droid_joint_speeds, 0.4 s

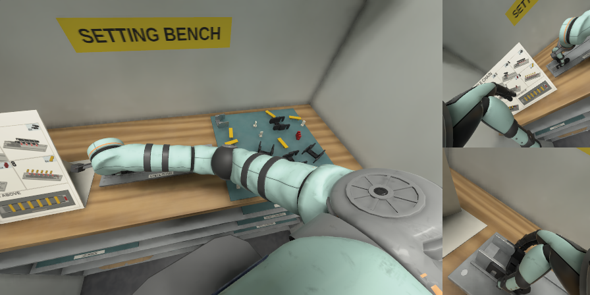R joints 61 4 -53 74 42 -100 121, 542 98 38, 9 25 -96, 95 -31 0, 57, tips 12 3 104, 18 73 105, 4 73 106. L joints -19 90 50 142 114 -97 78, 323 341 264, -1 0 -100, -100 -1 1, 81, tips 13 10 103, 18 -89 104, 3 -90 105. Torso joints 279. Base. Head -29 47. Camera 107 -36 541, 53 -33 -78, -48 -87 4

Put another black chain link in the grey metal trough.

[0.07, 0.09, 0.18, 0.27, 0.27, -0.38, 0.00, 0.11, 0.000, -0.013, 0.000, 0.000, 0.022, 0.000, 0.000, 0.021, 0.000, 0.00, 0.01, 0.01, 0.00, 0.01, 0.00, 0.01, 0.00, 0.000, 0.000, 0.000, 0.000, 0.000, 0.000, 0.000, 0.000, 0.000, -0.001, 0.000, 0.000, 0.000, 0.00, 0.00]
